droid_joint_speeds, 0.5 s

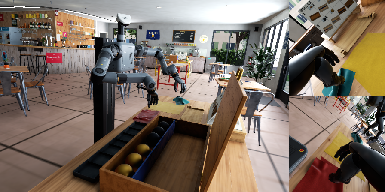R joints 13 61 -36 125 80 -61 -44, 410 -144 62, 0 0 -100, 2 100 0, 52, tips 17 13 124, 27 81 125, 6 81 125, -16 81 121. L joints 61 76 -88 120 38 -39 62, 559 180 123, 0 0 -100, -93 37 0, 44, tips 17 -16 123, 26 -77 125, 6 -77 125, -15 -77 121. Torso joints 682. Base. Camera 848 -1445 495, -34 90 -26, 93 37 6

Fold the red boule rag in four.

[-0.04, -0.08, -0.10, -0.12, -0.09, 0.08, -0.10, 0.52, 0.000, 0.010, 0.000, 0.000, -0.008, 0.000, 0.000, -0.008, 0.000, 0.000, -0.008, 0.000, 0.00, 0.00, 0.00, 0.00, 0.00, 0.00, 0.00, 0.54, 0.000, 0.000, 0.000, 0.000, 0.000, 0.000, 0.000, 0.000, 0.000, 0.000, 0.000, 0.000, 0.000, 0.000, 0.000, 0.000]
